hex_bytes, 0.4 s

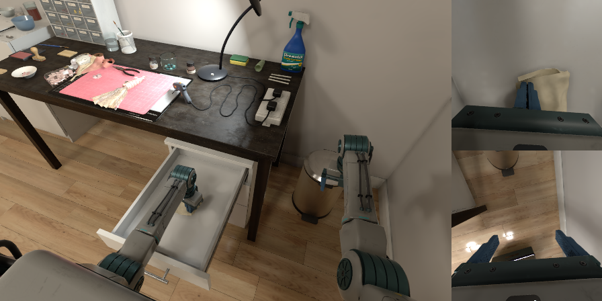R 394 702 474, 14 99 -7, 86 -16 -48, 110. L -143 866 507, 0 100 -1, -84 0 54, 1. Head 21 46. Camera 1371, 0 72 69, 100 0 0

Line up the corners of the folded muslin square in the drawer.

8008008008008008000008007F67BC800800800FD8800800
